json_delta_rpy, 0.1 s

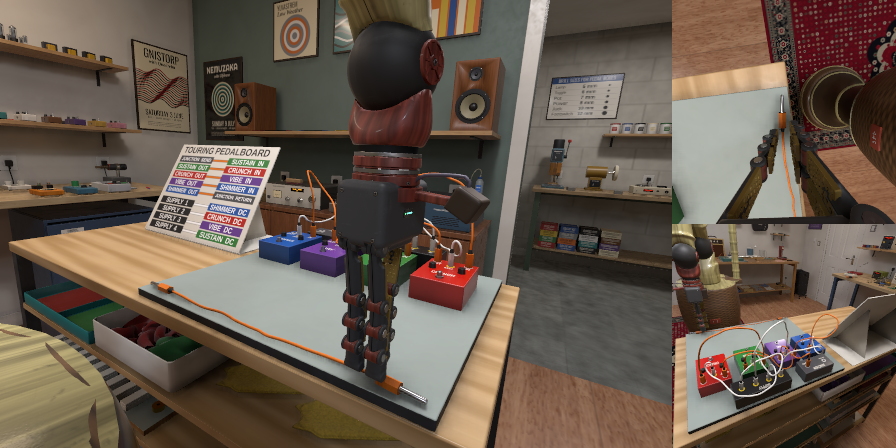R 415 -60 52, 0 0 -100, -100 5 0, 18. Camera 120 -207 253, 81 55 -20, 57 -82 4

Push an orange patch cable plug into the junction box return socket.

{"arm": {"position": {"x": 0.4, "y": -0.8, "z": -5.6}, "rotation": {"roll": 0.1, "pitch": 0.1, "yaw": -0.4}}}
